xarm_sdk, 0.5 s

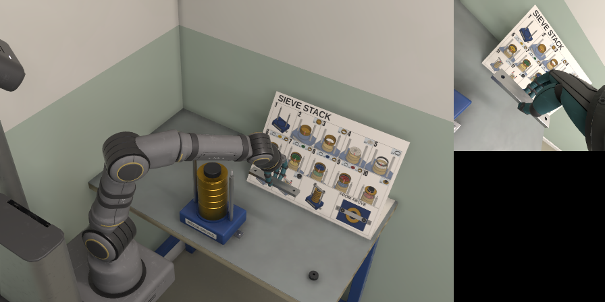R 449 -231 193, 0 0 -100, 100 -5 0, 19, tips 13 23 104, 18 55 105, 3 55 105. Base. Camera -506 -713 1207, 63 42 -65, 56 -83 1
arm.set_servo_cartesian([449.4, -231.0, 192.5, 179.8, 0.2, 87.1])
arm.set_gripper_position(199)
arm.move_thumb(12.7, 23.4, 104.0)
arm.move_index(18.2, 54.7, 105.0)
arm.move_middle(3.3, 55.1, 105.3)
base.move(0.0, 0.0, 0.0)

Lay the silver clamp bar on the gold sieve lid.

arm.set_servo_cartesian([401.3, -111.9, 265.2, 180.0, -0.1, 89.8])
arm.set_gripper_position(41)
arm.move_thumb(13.9, 39.5, 98.9)
arm.move_index(17.5, 44.3, 101.8)
arm.move_middle(3.6, 48.5, 103.0)
base.move(-0.1, -0.1, 0.0)
